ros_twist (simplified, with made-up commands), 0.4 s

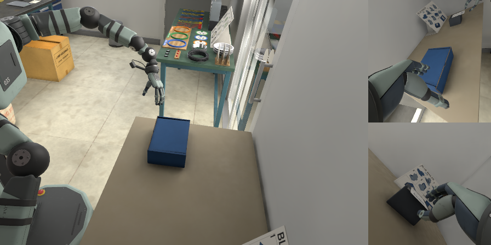R 463 -586 907, 73 -11 -67, 66 -11 74, 35, tips 13 16 104, 17 63 106, 4 63 105, -11 64 102. L 606 150 995, -26 -22 -94, -65 76 0, 81, tips 12 10 103, 18 -88 104, 3 -90 105, -11 -90 102. Base. Camera 607 -808 1628, 13 77 -62, 99 -10 9

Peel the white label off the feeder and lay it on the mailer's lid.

right_twist: {linear: {x: 0.053, y: -0.010, z: -0.017}, angular: {x: 0.00, y: 0.00, z: 0.00}}
right_gripper: {position: 0.035}
right_thumb: {thumb_x: 0.000, thumb_y: 0.000, thumb_z: 0.000}
right_index: {index_x: 0.000, index_y: 0.000, index_z: 0.000}
right_middle: {middle_x: 0.000, middle_y: 0.000, middle_z: 0.000}
right_ring: {ring_x: 0.000, ring_y: 0.000, ring_z: 0.000}
left_twist: {linear: {x: 0.000, y: -0.001, z: 0.000}, angular: {x: 0.00, y: 0.00, z: 0.00}}
left_gripper: {position: 0.080}
left_thumb: {thumb_x: 0.000, thumb_y: 0.000, thumb_z: 0.000}
left_index: {index_x: 0.000, index_y: 0.000, index_z: 0.000}
left_middle: {middle_x: 0.000, middle_y: 0.000, middle_z: 0.000}
left_ring: {ring_x: 0.000, ring_y: 0.000, ring_z: 0.000}
cmd_vel: {linear: {x: 0.000, y: 0.000}, angular: {z: 0.000}}
